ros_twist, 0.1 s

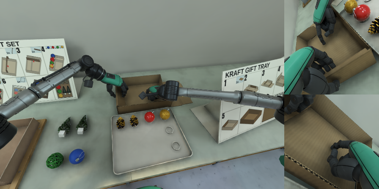R 523 -188 6, 6 1 -100, 100 0 6, 0, tips 32 78 94, 29 110 121, 5 41 64, -10 38 59, -22 38 54. L 580 -14 39, 0 -5 -100, 4 100 -5, 28, tips 15 -29 123, 21 -71 126, 4 -73 125, -12 -70 121, -27 -69 109. Base. Head -14 38. Camera 141 -21 484, 67 -19 -72, -24 -97 3

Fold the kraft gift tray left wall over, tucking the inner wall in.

right_twist: {linear: {x: 0.000, y: 0.000, z: 0.000}, angular: {x: 0.00, y: 0.00, z: 0.00}}
right_gripper: {position: 0.000}
right_thumb: {thumb_x: 0.000, thumb_y: 0.000, thumb_z: 0.000}
right_index: {index_x: 0.000, index_y: 0.000, index_z: 0.000}
right_middle: {middle_x: 0.000, middle_y: 0.000, middle_z: 0.000}
right_ring: {ring_x: 0.000, ring_y: 0.000, ring_z: 0.000}
right_little: {little_x: 0.000, little_y: 0.000, little_z: 0.000}
left_twist: {linear: {x: 0.001, y: 0.005, z: -0.003}, angular: {x: 0.00, y: 0.00, z: 0.00}}
left_gripper: {position: 0.024}
left_thumb: {thumb_x: 0.000, thumb_y: 0.000, thumb_z: 0.000}
left_index: {index_x: 0.000, index_y: 0.000, index_z: 0.000}
left_middle: {middle_x: 0.000, middle_y: 0.000, middle_z: 0.000}
left_ring: {ring_x: 0.000, ring_y: 0.000, ring_z: 0.000}
left_little: {little_x: 0.000, little_y: 0.000, little_z: 0.000}
cmd_vel: {linear: {x: 0.000, y: 0.000}, angular: {z: 0.00}}
head: {pan: 0.00, tilt: 0.00}
